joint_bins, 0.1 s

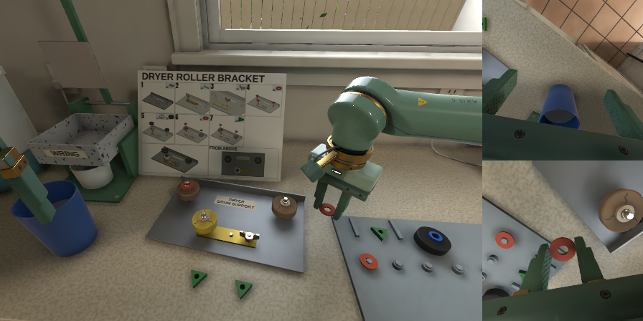R joints 116 66 -101 124 -117 109 -96, 410 -289 990, 0 0 -100, 88 48 0, 31. L joints 131 47 -94 113 159 -123 109, 417 201 1125, 0 0 -100, 0 100 0, 110. Torso joints 280. Base. Head -18 36. Camera 173 -27 1331, 77 -25 -59, -31 -95 0

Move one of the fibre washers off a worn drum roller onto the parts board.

129 139 127 135 125 130 123 49 128 128 128 128 128 128 128 255 128 128 128 128 128 128
